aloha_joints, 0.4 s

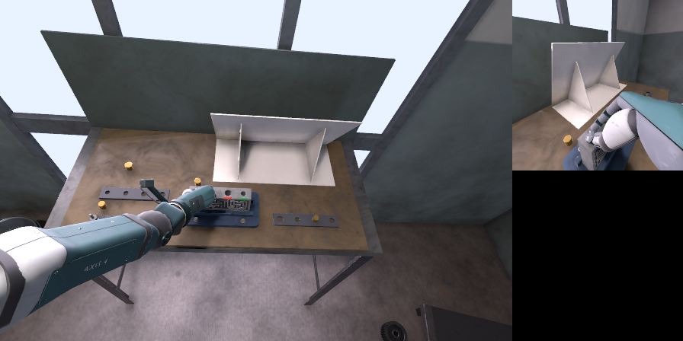R joints 28 28 113 -16 57, 636 -260 978, 64 24 -73, 35 -94 0, 0, tips 15 37 125, 16 57 126, 7 45 62. Torso joints 610. Base. Camera 230 -362 1638, 59 -8 -80, -1 -100 9
[0.482, 0.496, 1.971, -0.271, 0.996, 0.00, 0.015, 0.037, 0.125, 0.016, 0.057, 0.126, 0.007, 0.045, 0.062, 0.610, 0.000, 0.000, 0.000]

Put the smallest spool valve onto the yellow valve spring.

[0.474, 0.392, 2.048, -0.246, 1.007, 0.12, 0.015, 0.028, 0.124, 0.015, 0.066, 0.125, 0.007, 0.044, 0.070, 0.610, 0.000, 0.000, 0.000]
